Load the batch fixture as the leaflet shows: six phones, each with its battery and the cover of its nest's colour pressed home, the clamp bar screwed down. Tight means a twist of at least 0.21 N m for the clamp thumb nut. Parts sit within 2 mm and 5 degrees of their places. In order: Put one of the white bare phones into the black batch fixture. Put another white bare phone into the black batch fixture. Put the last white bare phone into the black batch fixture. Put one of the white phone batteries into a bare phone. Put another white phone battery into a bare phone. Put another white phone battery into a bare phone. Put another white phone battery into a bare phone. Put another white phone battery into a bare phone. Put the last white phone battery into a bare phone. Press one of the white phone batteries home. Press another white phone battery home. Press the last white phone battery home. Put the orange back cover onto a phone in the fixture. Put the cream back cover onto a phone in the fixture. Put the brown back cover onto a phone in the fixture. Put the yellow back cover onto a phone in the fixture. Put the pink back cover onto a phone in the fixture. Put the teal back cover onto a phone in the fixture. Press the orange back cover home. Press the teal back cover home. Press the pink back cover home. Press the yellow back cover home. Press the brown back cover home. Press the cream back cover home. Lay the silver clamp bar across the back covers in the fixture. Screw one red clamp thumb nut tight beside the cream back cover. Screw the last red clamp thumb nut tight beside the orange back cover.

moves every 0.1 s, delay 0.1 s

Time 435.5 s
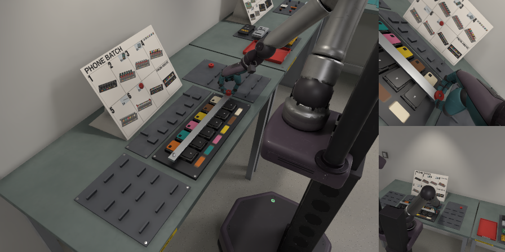C542 R542673500499600500405499532019t515529624i524562625m506563625r490543556l478542551e622554473

hold
R500500498500500500500
hold
hold
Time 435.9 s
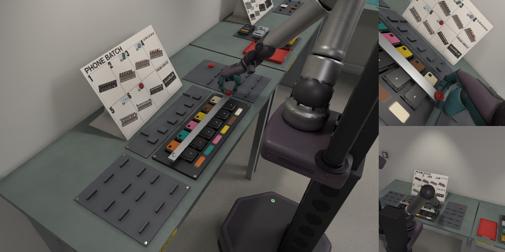C542 R542673500500600501406500533019t515529624i524562625m506563625r490543556l478542551e621554473

hold
R500500498500502500500
R500499498500505500500
R500500498500509500500
R500500498500513499500
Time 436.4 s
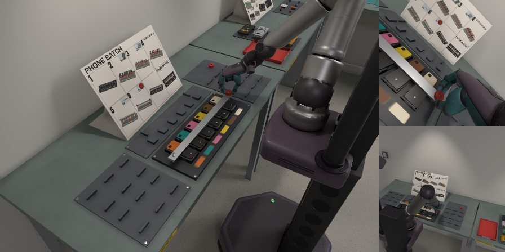C542 R542673500499600501407499536019t515529624i524563625m506563625r490543556l478542551e621553472

R500500498500515499500t507530488
R500500498500516499500
R500500498500516500500
R500500498500516500500
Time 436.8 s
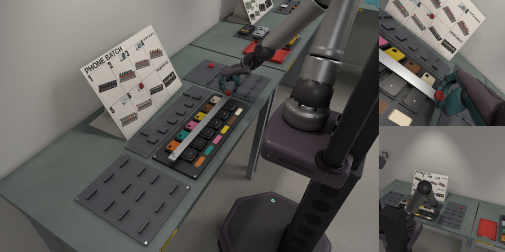C542 R542673500500600501413500550019t515529624i524563625m506563625r490543556l478542551e613549468

R500500498500514500500
R500500498500511499500
hold
R501500498500503499500
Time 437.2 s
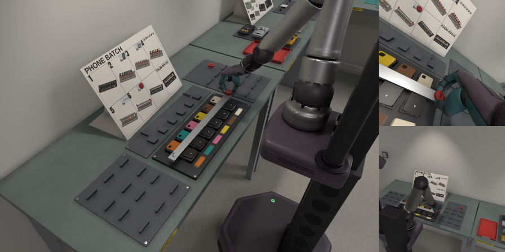C542 R542673500500600500423499564019t515529624i524563625m506563625r490543556l478542551e604546463

hold
hold
R500500498
hold
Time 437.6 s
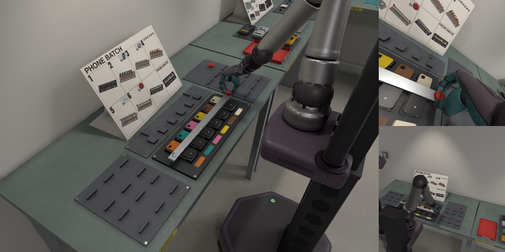C542 R542673500500600501425500566019t515529624i524563625m506563625r490543556l478542551e602545462

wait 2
R500500498500503500500
R500500498500507500500
R500500499500512500500
R500500499500517500500
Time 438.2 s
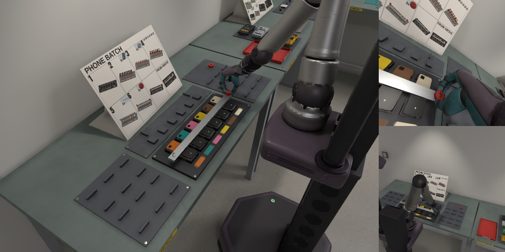C542 R542673500500600501428500569019t515529624i524563625m506563625r490543556l478542551e601545461

R500499499500520500500
R500499498500521500500
R500499498500521499500
R500499498500521499500
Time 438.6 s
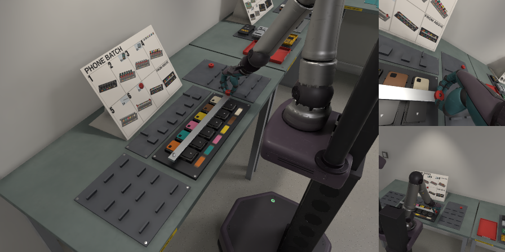C542 R542673500500600500445499583019t515529624i524563625m506563625r490543556l478542551e593543456

R499499498500521499500
R499499499500521500500
R500499499500518500500
R500499499500514500500t510529488m499485493
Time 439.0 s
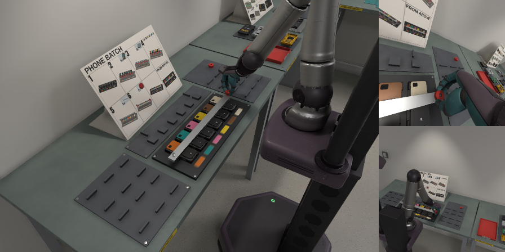C542 R542673500500600500466500594019t513530624i524563625m506564625r490543556l478542551e587543452

R500499499500509500500
hold
hold
hold
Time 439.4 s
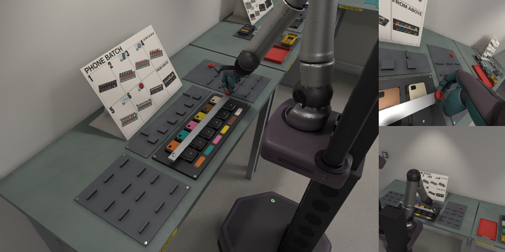C542 R542673500500600501476500597019t514530624i524563625m506564625r490543556l478542551e585543452

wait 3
Rt506515496i498493498m500492497
Rt501500500i500499500m500499500
Rt500498500i500502500m500502500
Rt500496500i500504500m500504500
Rt501493500i500508500m500507500r500499502l500499501
Ri499508500m500507500r500497503l501497503
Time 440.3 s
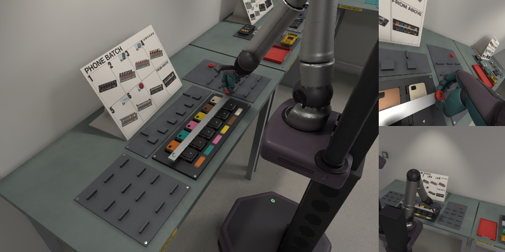C542 R542673500500600500476500597024t513527624i525566625m506567625r490543556l478542551e585543452

R501500500i499504500m500504500r500498506l501498505
Rr500499504l500499503
Rm500499500r500500503l500500502
Rr500500502l500500502
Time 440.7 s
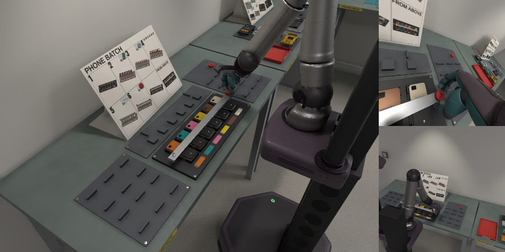C542 R542673500500600500476500597037t514521624i524572625m506573625r490540561l479539555e585543452

Rr500500502
Rt501500500r500500502l500500502
Rr500500502
Rr500500502l500500502
Rr500500502
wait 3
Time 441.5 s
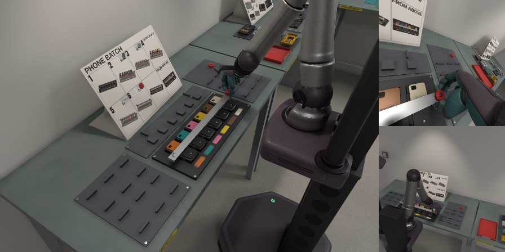C542 R542673500500600500476500597036t515521624i524572625m506572625r490540566l478539559e585543452

hold
hold
R501500501
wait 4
R501500500
R501501500
R502502500
R502503500
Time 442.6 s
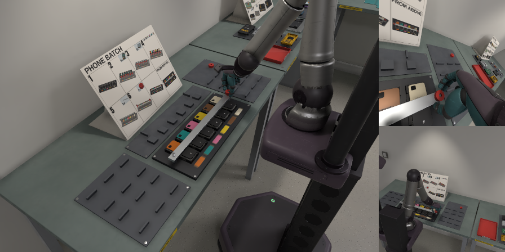C542 R542673500500600500476500597036t515521624i524572625m506572625r490540566l478539559e584543453

hold
hold
hold
hold
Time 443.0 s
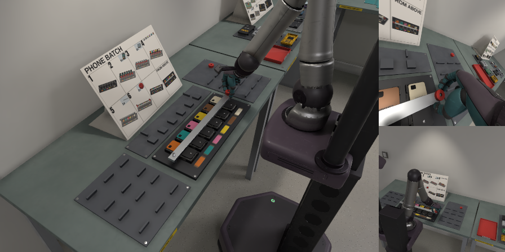C542 R542674500500600500476500597036t515521624i524572625m506572625r490540566l478539559e584543454

Rt500504500i500496500m500495500
hold
Ri500496500m500495500
Rt500503500i500496500m500495500
Rt500503500i500496500m500495500
